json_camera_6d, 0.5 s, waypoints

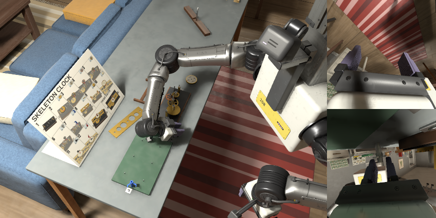R 67 90 1303, 78 7 62, -37 -74 55, 24. L 266 290 861, 0 60 80, -36 -75 56, 94. Base. Camera 1946, 0 -60 -80
{"right": {"position": [0.067, 0.090, 1.303], "rotation": [-0.501, 0.663, 0.556, -0.371, -0.745, 0.555], "gripper": 0.024}, "left": {"position": [0.266, 0.290, 0.861], "rotation": [-0.935, 0.281, -0.218, -0.356, -0.745, 0.564], "gripper": 0.094}, "base": [0.000, 0.000, 0.000]}

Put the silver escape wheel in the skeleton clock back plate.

{"right": {"position": [0.057, 0.088, 1.292], "rotation": [-0.596, 0.674, 0.436, -0.421, -0.725, 0.546], "gripper": 0.024}, "left": {"position": [0.266, 0.290, 0.861], "rotation": [-0.935, 0.281, -0.218, -0.356, -0.745, 0.564], "gripper": 0.094}, "base": [0.000, 0.000, 0.000]}
